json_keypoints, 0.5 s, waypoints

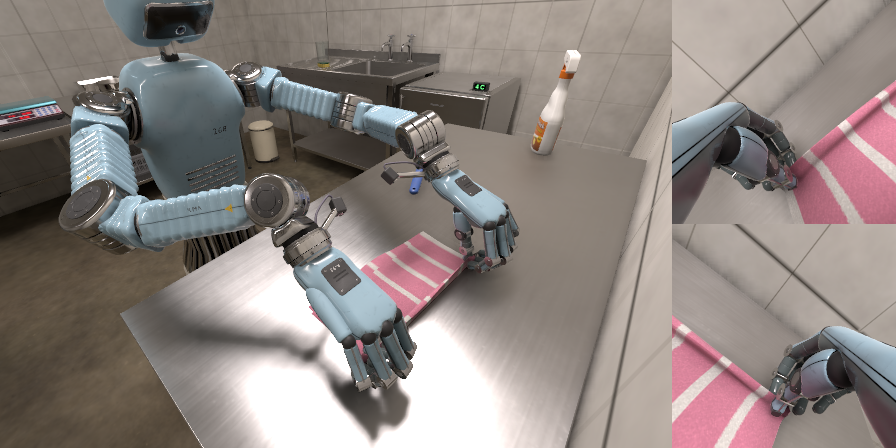R 775 -135 23, 0 0 -100, 100 -8 0, 0, tips 16 77 126, 25 90 127, 7 90 127, -11 90 122, -28 93 106. L 796 128 23, 0 0 -100, -99 17 0, 0, tips 16 -79 126, 25 -92 127, 7 -93 127, -11 -90 122, -28 -93 106. Camera 909 -328 411, -57 57 -58, 73 68 -6
{"right": {"points": [775.6, -134.6, 143.1, 765.4, -133.8, 23.1, 785.3, -135.5, 23.1], "thumb": [16.0, 76.6, 125.5], "index": [24.6, 89.5, 127.2], "middle": [7.0, 89.7, 127.4], "ring": [-11.1, 89.7, 122.4], "little": [-27.8, 93.2, 106.2]}, "left": {"points": [795.7, 127.7, 142.7, 785.8, 129.5, 22.8, 805.5, 126.2, 22.7], "thumb": [15.6, -79.1, 126.4], "index": [24.7, -92.1, 127.5], "middle": [7.2, -92.8, 127.5], "ring": [-11.0, -89.8, 122.4], "little": [-27.9, -93.3, 106.0]}}

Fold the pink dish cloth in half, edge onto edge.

{"right": {"points": [775.9, -135.4, 142.7, 744.6, -133.0, 22.7, 807.0, -138.2, 22.7], "thumb": [16.0, 59.0, 127.5], "index": [25.0, 118.0, 127.6], "middle": [6.5, 117.8, 127.6], "ring": [-11.1, 119.0, 122.7], "little": [-27.5, 122.6, 106.4]}, "left": {"points": [797.0, 128.6, 142.3, 767.7, 133.8, 22.3, 826.3, 124.1, 22.3], "thumb": [16.6, -62.0, 127.7], "index": [25.1, -117.4, 127.9], "middle": [6.5, -118.6, 127.7], "ring": [-11.1, -119.1, 122.7], "little": [-28.0, -119.2, 106.7]}}
